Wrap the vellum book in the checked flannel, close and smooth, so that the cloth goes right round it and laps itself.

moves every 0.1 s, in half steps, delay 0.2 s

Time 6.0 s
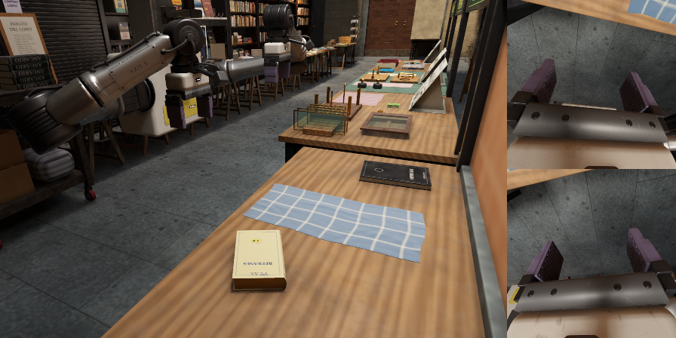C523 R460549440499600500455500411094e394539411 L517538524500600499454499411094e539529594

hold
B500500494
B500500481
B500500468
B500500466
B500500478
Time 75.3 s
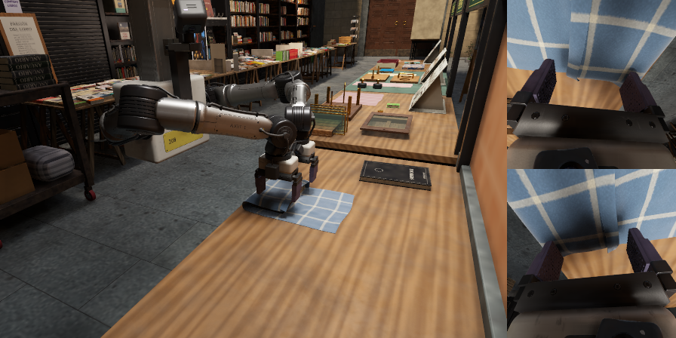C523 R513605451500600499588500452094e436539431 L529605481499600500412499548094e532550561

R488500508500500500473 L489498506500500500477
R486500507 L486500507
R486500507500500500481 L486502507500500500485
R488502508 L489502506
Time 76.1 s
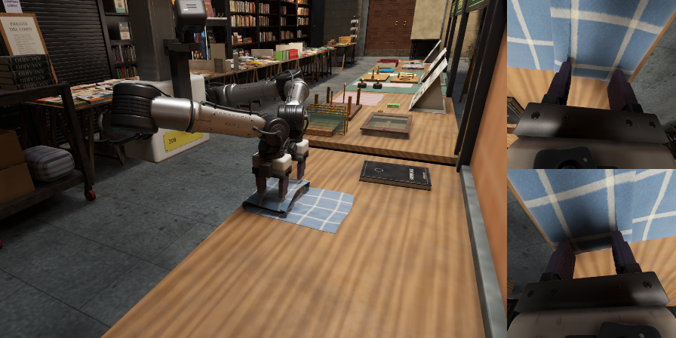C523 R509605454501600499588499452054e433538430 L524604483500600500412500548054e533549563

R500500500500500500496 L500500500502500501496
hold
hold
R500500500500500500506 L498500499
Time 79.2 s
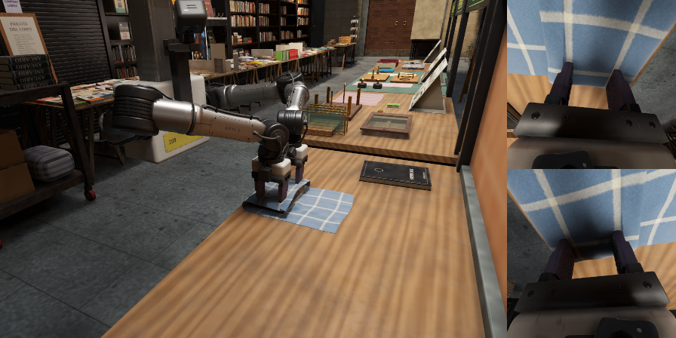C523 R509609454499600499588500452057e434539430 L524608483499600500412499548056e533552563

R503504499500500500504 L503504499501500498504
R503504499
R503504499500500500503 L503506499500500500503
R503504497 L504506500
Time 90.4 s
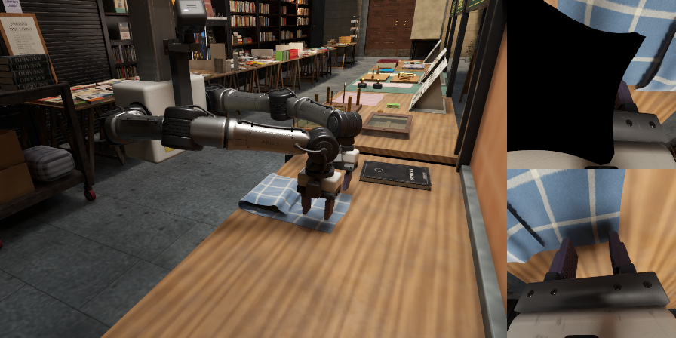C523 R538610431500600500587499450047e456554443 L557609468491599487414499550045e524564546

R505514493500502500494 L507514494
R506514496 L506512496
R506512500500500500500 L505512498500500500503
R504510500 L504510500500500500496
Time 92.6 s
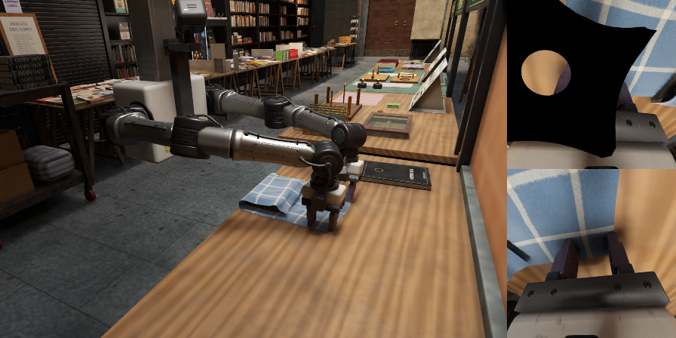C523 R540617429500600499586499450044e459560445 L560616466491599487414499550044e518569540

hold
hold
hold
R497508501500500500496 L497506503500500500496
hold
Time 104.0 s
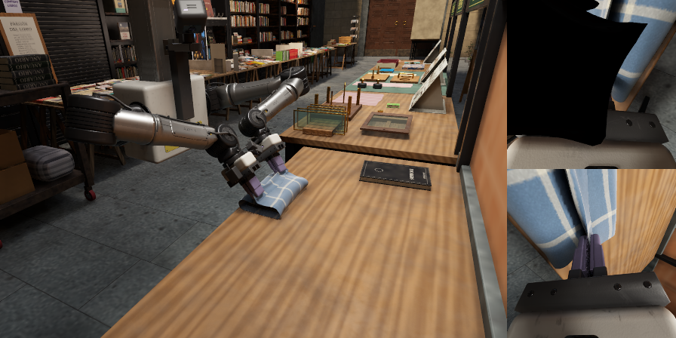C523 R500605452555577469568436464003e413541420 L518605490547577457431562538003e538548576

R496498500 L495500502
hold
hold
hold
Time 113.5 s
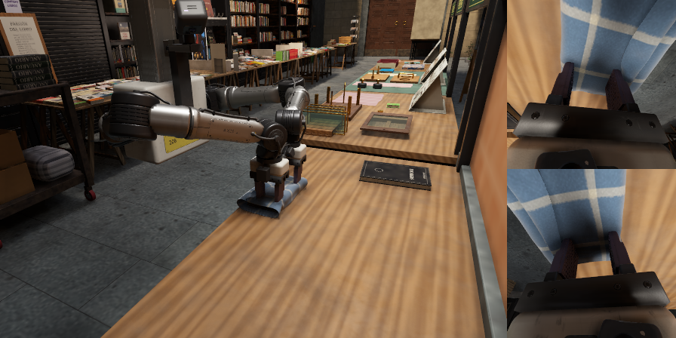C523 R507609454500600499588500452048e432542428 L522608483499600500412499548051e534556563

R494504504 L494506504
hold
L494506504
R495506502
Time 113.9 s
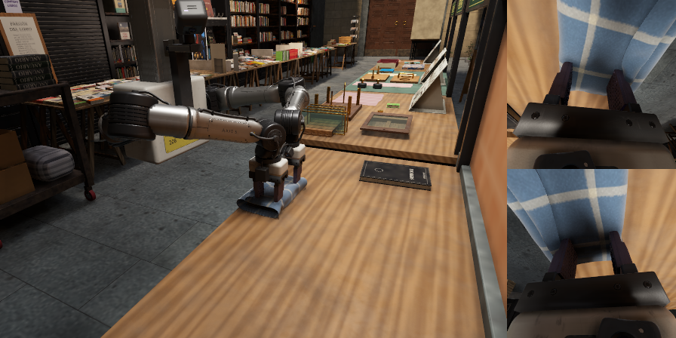C523 R507609454501600499588499452049e431542428 L522608483499600500412499548051e534556563

hold
hold
R495504502501498503504 L495506502499500502505
L495504502
R497506503500500500500
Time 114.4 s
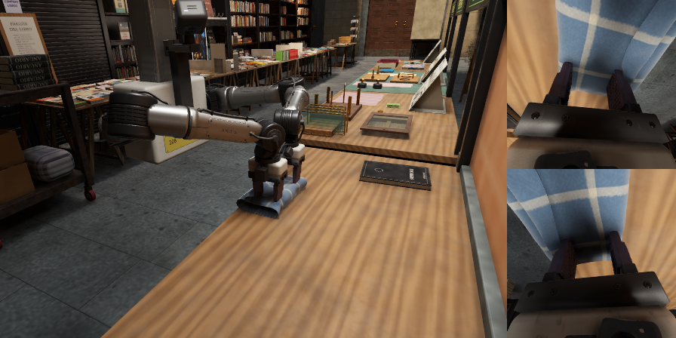C523 R506609454500600500588500452049e431542428 L522608483499600500412499548051e534556564

hold
R497504501
hold
R497504501500500500504 L497504503502500501504
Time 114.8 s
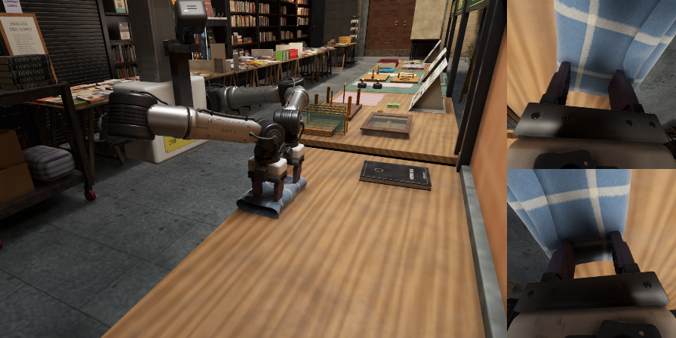C523 R506609454500600500588500452052e431542428 L521608484499600500412499548056e534556564

R495504502
R494504504500500500505 L497504503500500500504
R492504503 L494504504
R492504503499500502504 L494504504500500500504
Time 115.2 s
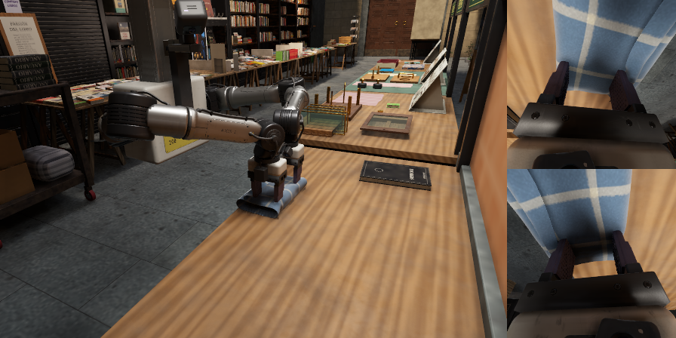C523 R506609454501600500588499452061e431542428 L521608484499600500412499548064e534556564

L494504504
R494504504500500500504 L494504504502500501505
R492504503 L494504504
R492504503500500500504 L492504503499500502504
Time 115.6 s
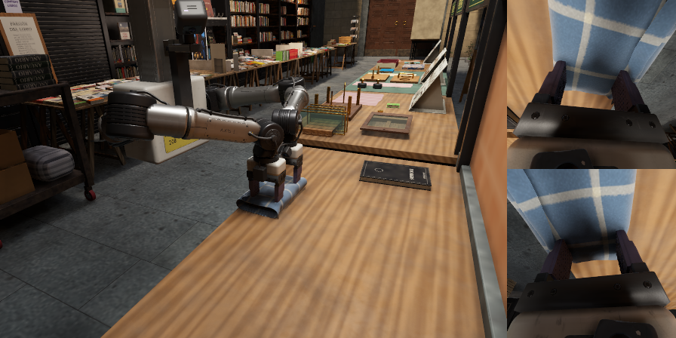C523 R505609455500600500588499452068e430542427 L520608484499600500412499548072e534556564

R492506503 L493504506
R494504504500500500504 L494504504500500500504
R492504503 L494506504
R491504505499500502504 L492504503502500501504
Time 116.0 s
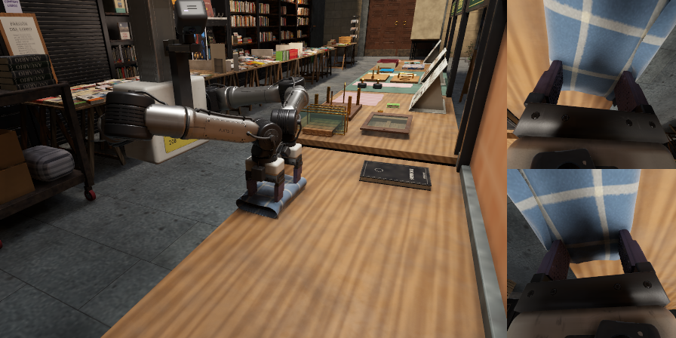C523 R504609455501600500588499452075e430541427 L519608485499600500412499548079e535556564

R491504505 L491504505
R492504503502500501504 L492504503500500500505
R492504503 L494504504
R495504502500500500504 L494504504502500501504
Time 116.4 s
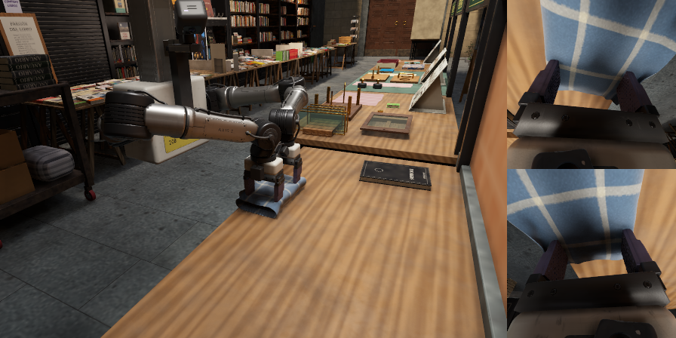C523 R503609456500600500588500452083e429541427 L518608485499600500412499548088e535556564

R494504504 L494504504
R494504504 L494504504
R492504503 L494506504499500502500
L494506504
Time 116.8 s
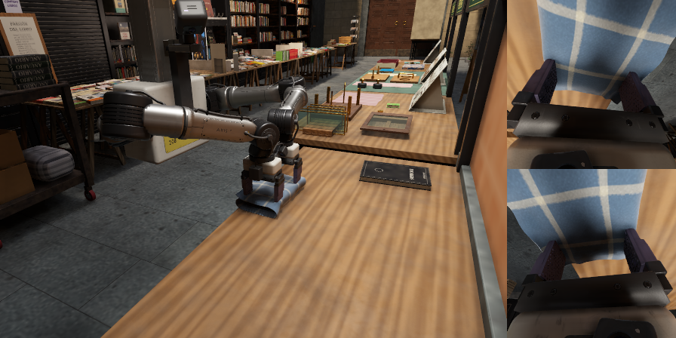C523 R503609456500600500588499452087e429541427 L517608486499600500412499548092e535556564

hold
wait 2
R497502503 L497502503
R495500502 L497498503
R497496503 L497496503
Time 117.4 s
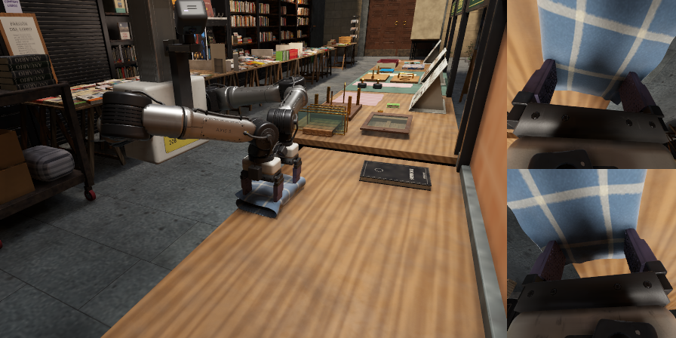C523 R502609456500600500588499452087e428541426 L517608486499600500412499548092e535556565

R497494501500500500504 L497494501
R500492500 L500492500499500497500
R499492502499500497500 L498492499
R494492504496500494500 L492494503498500495500
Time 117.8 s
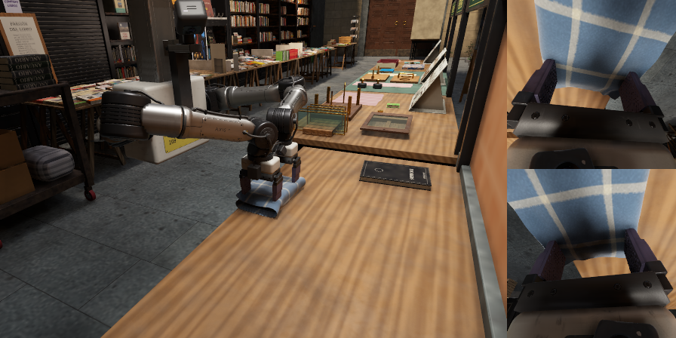C523 R502608456500600500588500452087e428541426 L517607486498600500412499548092e535555565

R487492505497500492503 L486494507497500492500
R485494505497500492500 L486494507495500491500
R490496504495498491500 L487496505495500491500
R494500504495500491500 L493500501497500492500
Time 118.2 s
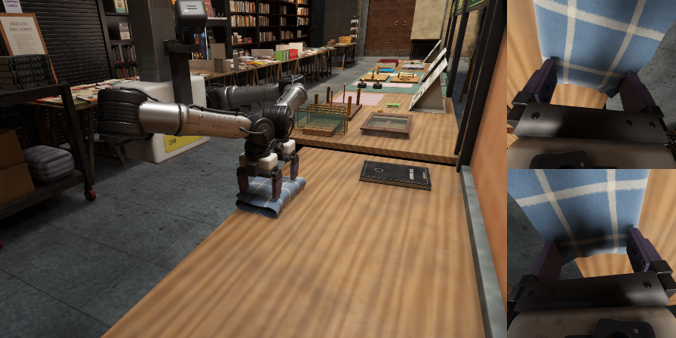C523 R500606457505600498588495452094e425539426 L515606487503600498412504548092e535553566

R497502503497500492500 L498502499497500492500
R498506499497500492500 L497506501496500494500
R500508500497500492500 L499508502496500494500
R500512500498500495500e498496499 L499510502498500495500
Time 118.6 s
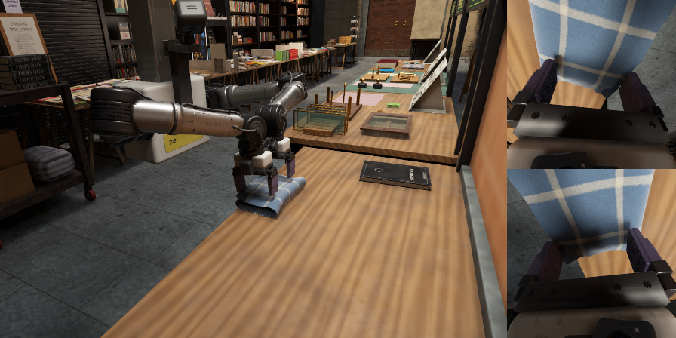C523 R499606458511599494587488453094e423539425 L513606488509599495413511548092e535552566

R500512500498500495500 L500512500499500493500
R500512500498500495500 L500514500499500493500
R500514500498500495500 L500514500498500495500
R500514500498500495500 L500512500497500497500
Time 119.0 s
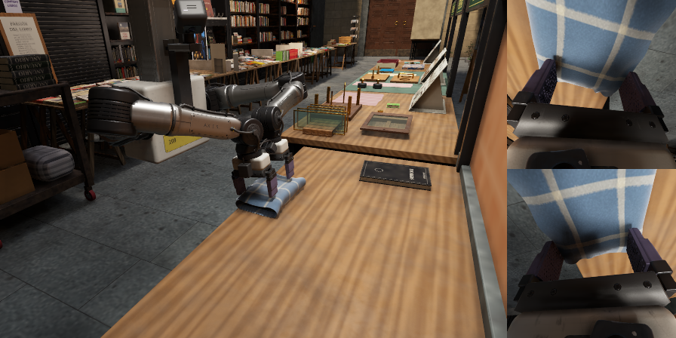C523 R499608458516598492587483453094e422539425 L513608488514599493413516547092e535552566

R500514500497500497500 L502510501497500497500
L502506501
hold
hold
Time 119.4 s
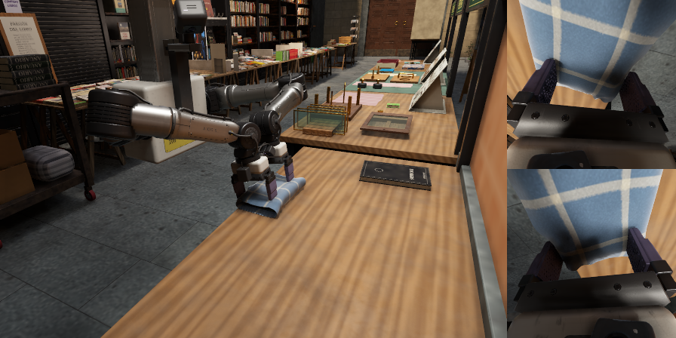C523 R499611458518598490586479453094e422540424 L513610488517598491414519547092e535553566

hold
R502498501 L500498500
R504498500 L503496499
R505496498 L505496498
R506496496 L508498497
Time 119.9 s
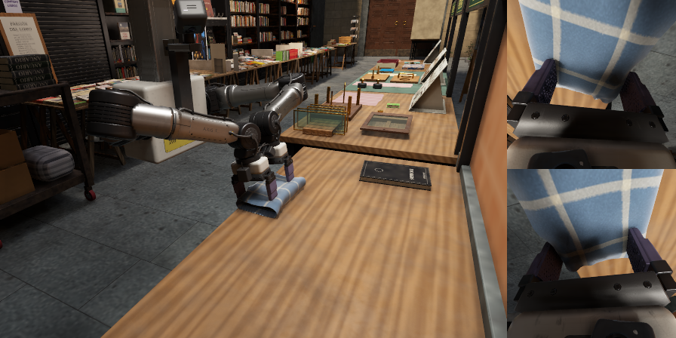C523 R499611458518598490586479453094e423540424 L513610488517598491414519547092e535553566

R508498497 L508500497
R508502497 L506502496
R505504498 L503504497
R501506498 L503506499
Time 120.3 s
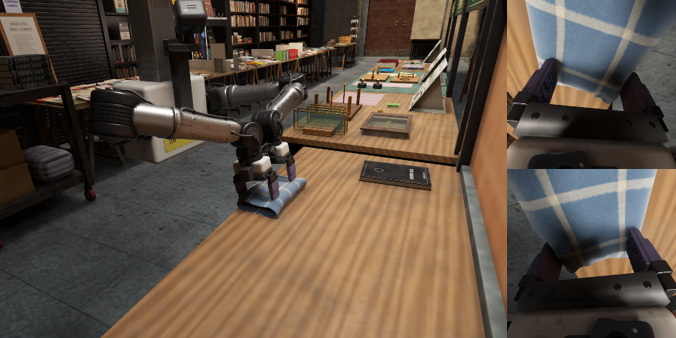C523 R501610457518598490586479454094e423540425 L515610487517598491414519547092e535553566

hold
hold
hold
R500502500
L500502500
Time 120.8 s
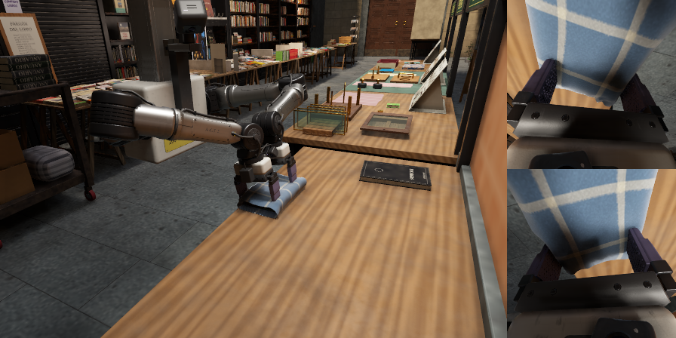C523 R501611457518598490586479453094e424540425 L515611487517598491414519547092e535553566

hold
R500504500 L500504500
R503504499 L501504498
L503502499
R505502498 L505502498
R508502497 L508504497
R509504495 L508504497
R509504495 L508502497
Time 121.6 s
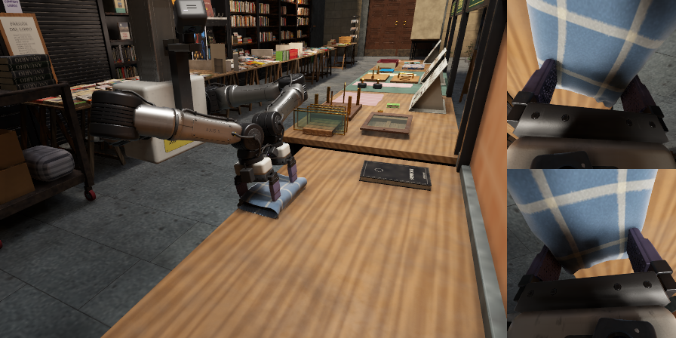C523 R501611457518598490586479454094e424540425 L516611486517598491414519547092e535554566

R510502496 L509502495
R510502496 L510504496
R511504494 L510504496
R513504495 L511502494
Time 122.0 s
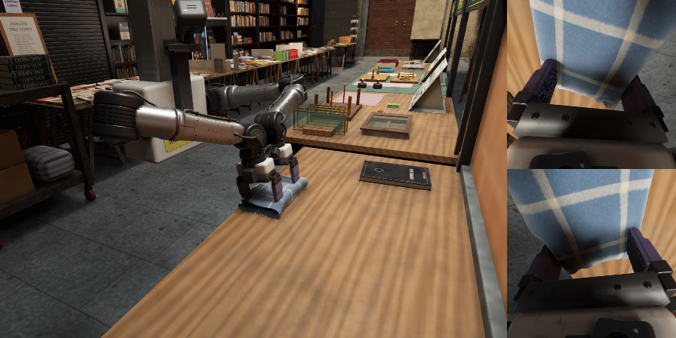C523 R503611456518598490586479454094e425541425 L518611485517598491414519547092e535554566

R513502495 L513502495
R513502495 L513504495
R513502495 L513504495
R513502495 L513502495
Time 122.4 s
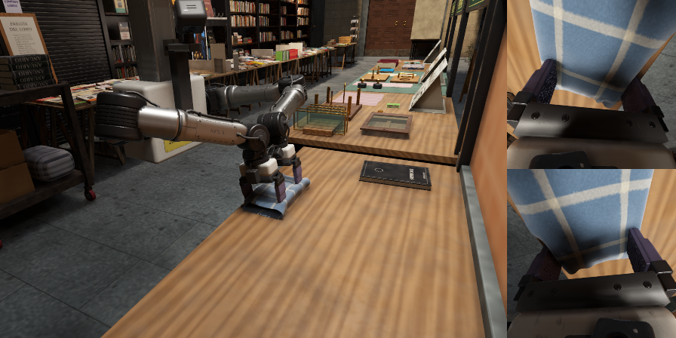C523 R505611455518598490586479453094e426541425 L520611484517598491414519547092e535554566

R513502495 L513502495
R514502493 L513504495
R513502495 L513504495
R513502495 L511502494
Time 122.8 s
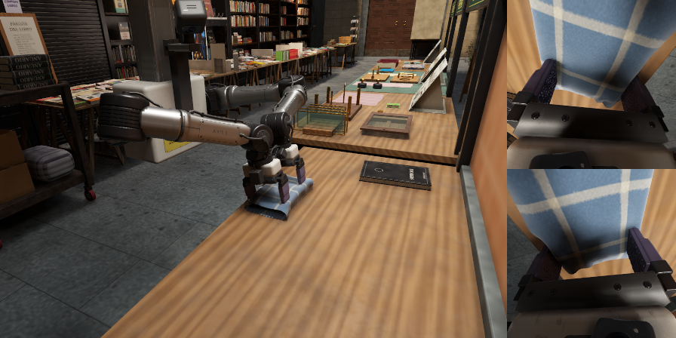C523 R508611454518598490586479453094e428542426 L522611483517598491414519547092e535555565

R511504494 L511504494
R510504496 L511504494
R510502496 L509502495
R510502496 L508504497
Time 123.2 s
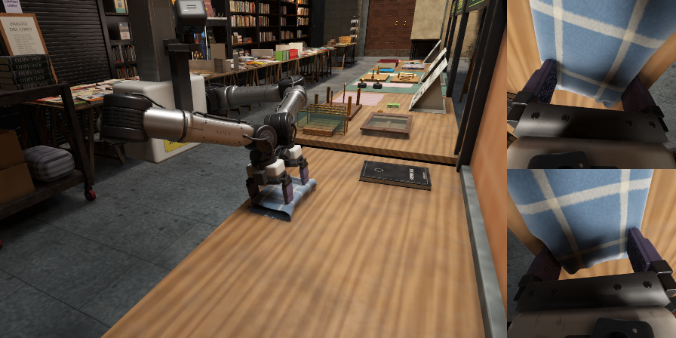C523 R510611452518598490586479453094e429543426 L524611482517598491414519547092e535555565

R508504497 L508504497
R508504497 L508502497
hold
hold
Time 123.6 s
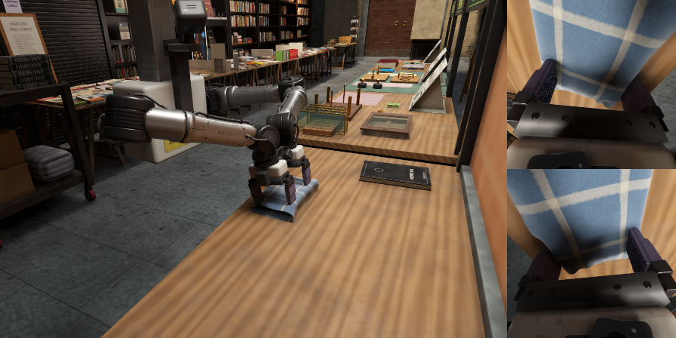C523 R511611452518598490586479453094e430543427 L526611481517598491414519547092e535556564

hold
R500502500
L500502500
R497502501 L497502501
R495502502 L495502502
R494502504 L494502504
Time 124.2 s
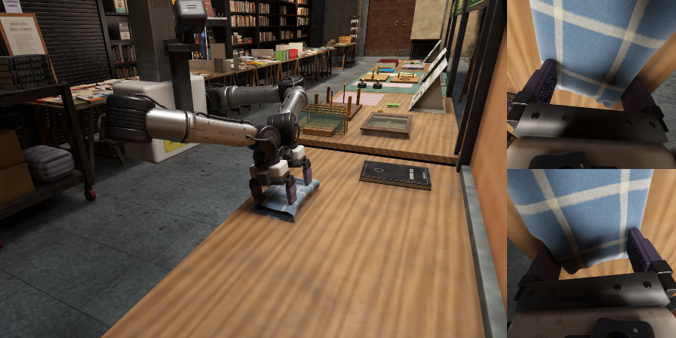C523 R512611452518598490586479453094e430543426 L526611481517598491414519547092e535556564

R491502505 L491502505
R490502504 L490502504
R490502504 L490504504
R491504505 L490504504
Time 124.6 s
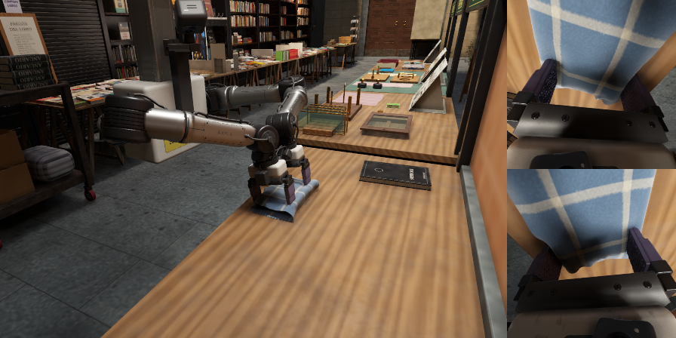C523 R510611452519598490586479454094e429543426 L525611482517598491414520547092e535556565

R491504505 L489502506
R489502506 L489502506
R489504506 L490504504
R491504505 L491504505
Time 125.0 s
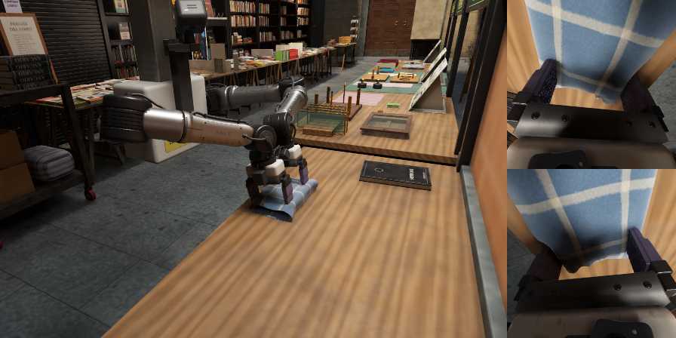C523 R509611453519598490586479454094e428543426 L523611483517598490414520547092e535555565

R492502503 L491502505
R492504503
R492504503 L492504503
hold
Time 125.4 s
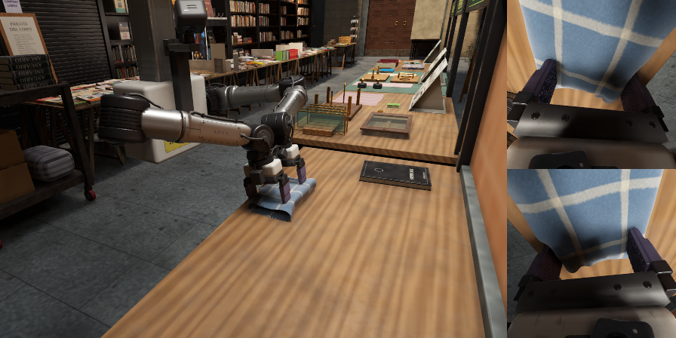C523 R507611454519598490586479454094e427543425 L522611483517598490414520547092e535555565

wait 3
R500504500 L500504500
R503504499 L503504499
R505502498 L505502498
R506504496 L507504499
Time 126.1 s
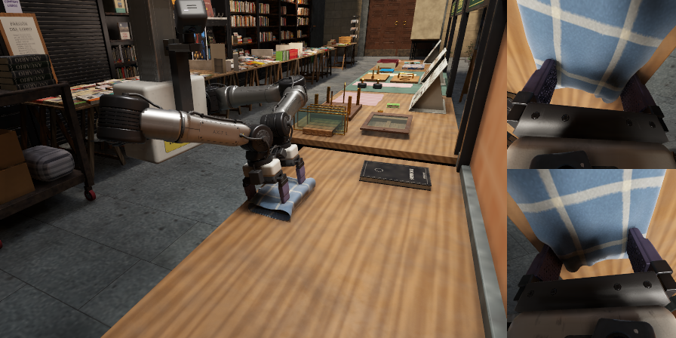C523 R507611454519598490586479454094e427543425 L522611483517598490414520547092e535555565

R508504497 L508504497
R508502497 L506502496
R505502498 L505502498
hold
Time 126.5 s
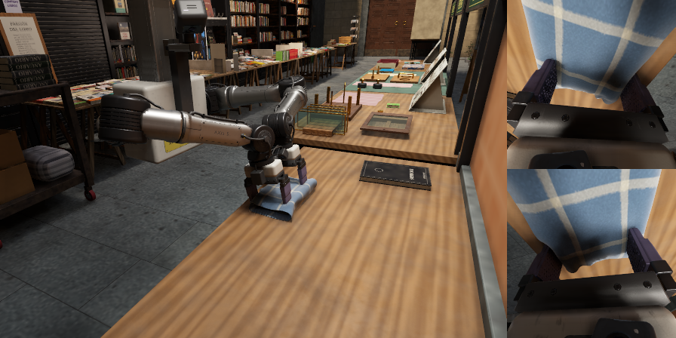C523 R509611453519598490586479454094e428543426 L523611483517598490414520547092e535556565

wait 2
R500500500 L500500500
R500498500 L500498500
R500496500 L500496500
R500494500 L500494500
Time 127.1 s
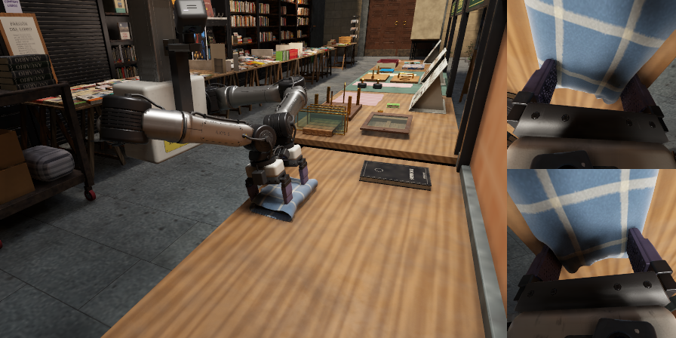C523 R509611453518598490586479454094e428543426 L524611482517598491414519547092e535556565

R499492502 L497492501
R497492503 L495492502
R491492505 L492492503
R486492507 L487492505
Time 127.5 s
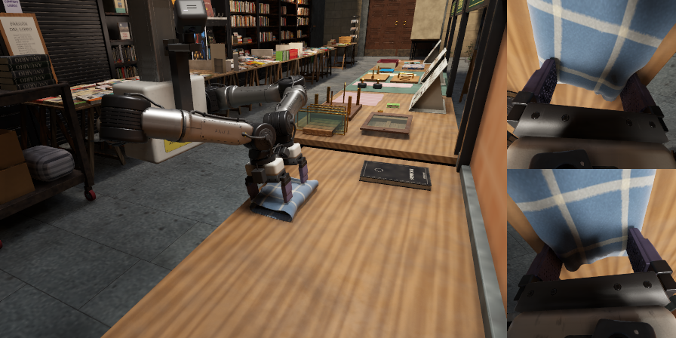C523 R509609453518598490586479454094e428542426 L523609483517598491414519547092e535555565

R482490508 L482490508
R481488509 L481488509
R484484508 L483484510
R485480505501500503500 L487480510501500503500
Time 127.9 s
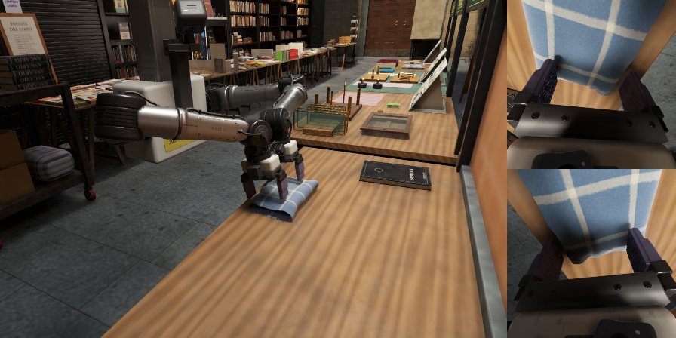C523 R505607455518598490586479453094e425541425 L520607484517598491414519547092e535553566

R485474500 L492472510
R486468496503500503500 L494468510503500503500
R485464494502500505500e485480500 L496464514503500503500
R486462492502500505500 L498462516502500505500
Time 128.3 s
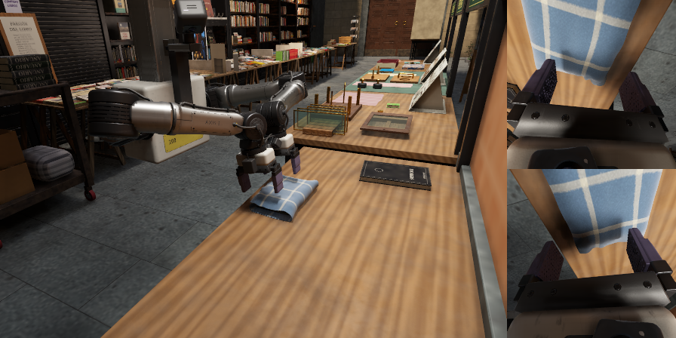C523 R502602455517598491586481453094e422539424 L517601487515599492414517547092e535551567

R487464490502500505500 L499464519502500505500
R488466488502500505500 L500470522502500505500
R485468485502500505500 L502470522502500505500
R484470482502500505500 L503470525504500506500
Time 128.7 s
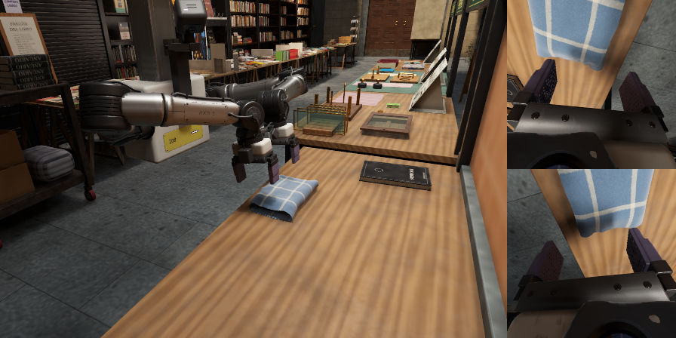C523 R499594453513599493587485453094e418535424 L517594491511599493413513547092e536547571

R482472480502500505500 L504472526504500506500e503482523
R481472477502500505500 L508474527502500505500
R481474477502500505500 L510476528502500505500
R482476475502500505500 L510476528502500505500
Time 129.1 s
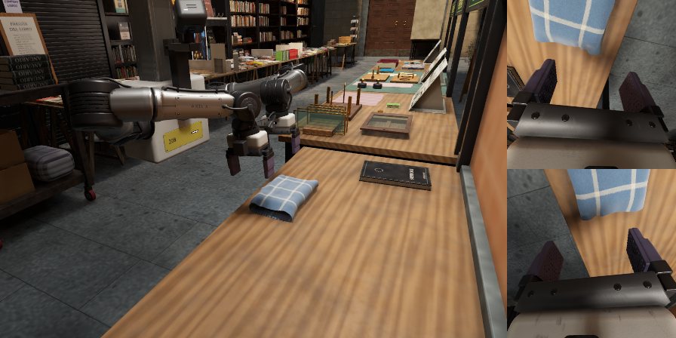C523 R495588449509599495587489453094e414534423 L518587496508600495413509548092e537544576

R482478475502500505500e481492499 L508478527503500503500
R484480476502500505500 L510480528503500503500
R484482476503500503500 L511480526503500503500
R487482475503500503500 L512482524502500505500
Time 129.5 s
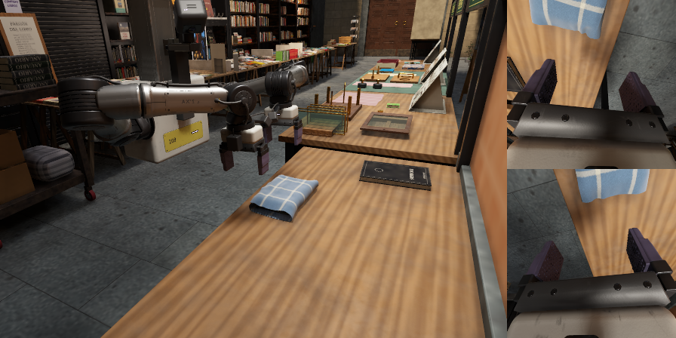C523 R491583444506600497588493453094e409533423 L521583502504600497412505548092e539542582

R488484478 L512484524
R491488481501500503500 L510486522501500503500
R494494489 L505492513
hold
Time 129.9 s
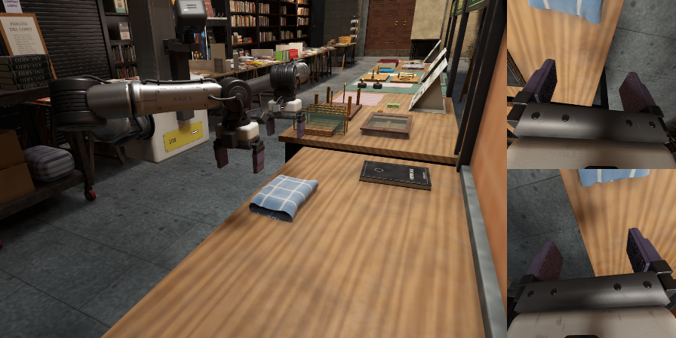C523 R488579439504600498588496453094e406533422 L523579507502600498412502548092e540542587

hold
hold
hold
hold
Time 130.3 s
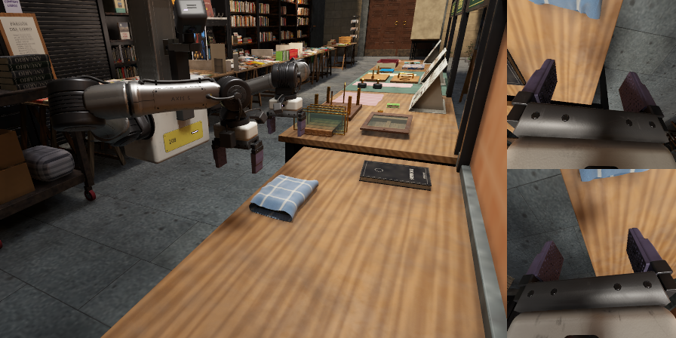C523 R488579439503600498588496453094e406533422 L523579508502600498412502548092e540542587

hold
hold
hold
hold
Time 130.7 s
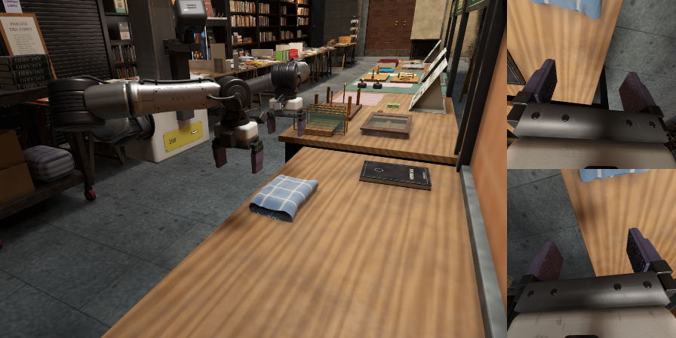C523 R488579439503600498588496453094e406533422 L523579508502600498412502548092e540542587

hold
hold
hold
hold
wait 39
done
